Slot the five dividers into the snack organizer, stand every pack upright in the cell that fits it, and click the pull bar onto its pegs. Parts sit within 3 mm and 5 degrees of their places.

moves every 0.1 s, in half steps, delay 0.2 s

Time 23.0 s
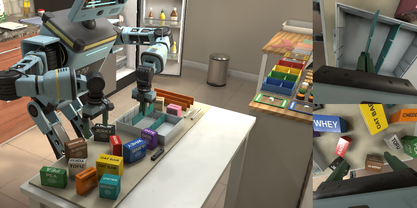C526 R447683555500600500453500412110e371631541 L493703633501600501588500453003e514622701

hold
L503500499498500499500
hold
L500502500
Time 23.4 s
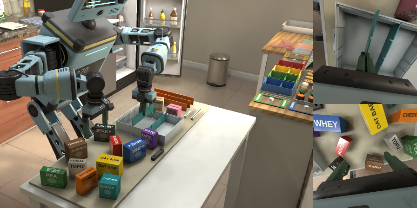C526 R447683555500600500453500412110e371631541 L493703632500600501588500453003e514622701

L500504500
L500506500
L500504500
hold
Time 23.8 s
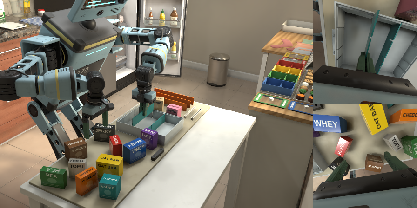C526 R447683555500600500453500412110e371631541 L493703633501600500588500453003e515622702

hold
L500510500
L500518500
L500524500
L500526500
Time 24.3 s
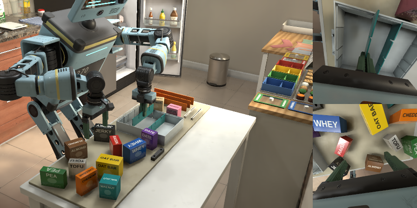C526 R447683555500600500453500412110e371631541 L493705633501600500588500453003e515624701

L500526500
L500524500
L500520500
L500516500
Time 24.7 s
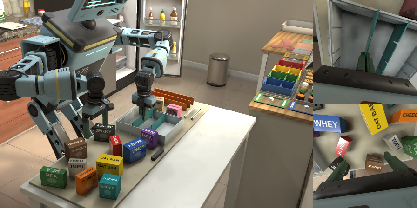C526 R447683555500600500453500412110e371631541 L493711633501600500588500453003e514627700

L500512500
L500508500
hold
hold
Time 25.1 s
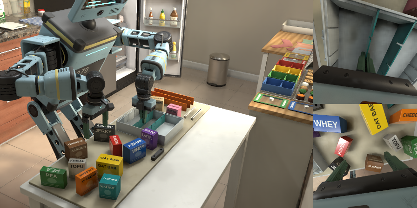C526 R447683555500600500453500412110e371631541 L493714633501600500588499453003e514629700

L500502500500500500516
hold
hold
hold
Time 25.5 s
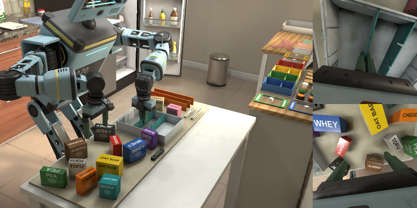C526 R447683555500600500453500412110e371631541 L493714633501600501588499453019e514629700

L500486500
L500460500
L502432501e501456510
L502412504500498500500e501444517
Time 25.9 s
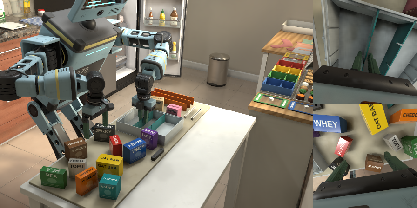C526 R447683555500600500453500412110e371631541 L493710632501600500588499453019e514627700

L513420525500484500500e508450536
L529452563500462500500e522464570
L545480594500444500500e525474596
L554492607500436500500e522478608
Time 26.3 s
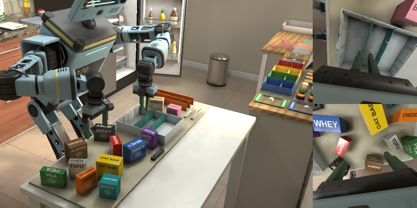C526 R447683554500600500453500412110e371630541 L496695639501600500594499466019e517617709

L553500608501436503500
L554498607500434500500
L553504608500434500500
L553510608500434500500e493502616
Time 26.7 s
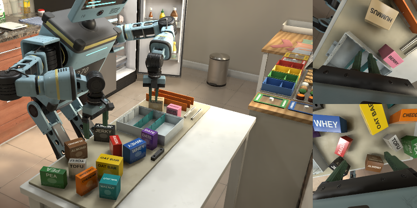C526 R447683555500600500453500412110e371631541 L507694662501600500599499514019e520614734

L554514609500436500500e485506611
L554516607500436500500e478510607
L552520606502436501500
L551518603503436499500
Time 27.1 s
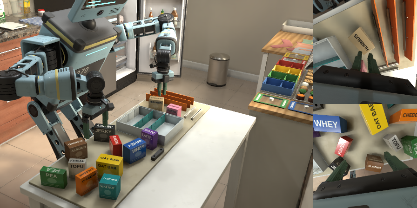C526 R447683555500600500453500412110e371631541 L519697686501600499581500559019e517615759

L545516590501446498500
L532512565500460500500
L521508539502474501500
L508504517
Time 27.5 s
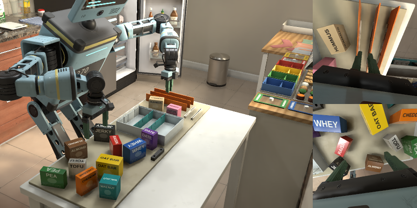C526 R447683555500600500453500412110e371631541 L528700705501600499551500586019e511620776

hold
hold
hold
L498522499
L497542501
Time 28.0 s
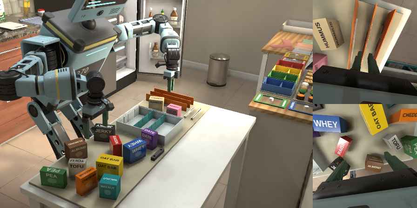C526 R447683555500600500453500412110e371631541 L529701707500600500547499588019e510621778

L499554502
L500552500
L498542499e504528498
L500526500498500499481e501524503
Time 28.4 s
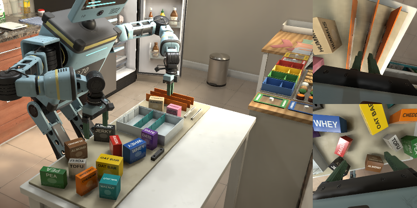C526 R447683555500600500453500412110e371631541 L529710707500600501547499588019e512625775

L502514501e500512500
Le500504500
hold
L498496499
